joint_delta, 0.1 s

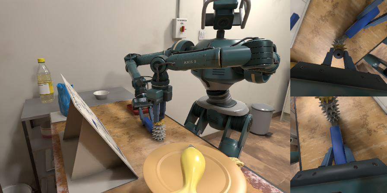R joints 77 56 -97 116 -100 37 -7, 439 -101 18, 25 59 -76, 92 -39 0, 34. L joints 103 13 -104 82 104 -81 165, 491 20 102, 0 0 -100, -99 -17 0, 31. Torso joints 356. Base. Camera 985 484 414, -64 -70 -32, -74 67 0

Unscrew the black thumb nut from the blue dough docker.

R501499500500499503503466 L500500500499501499499508 B500500500
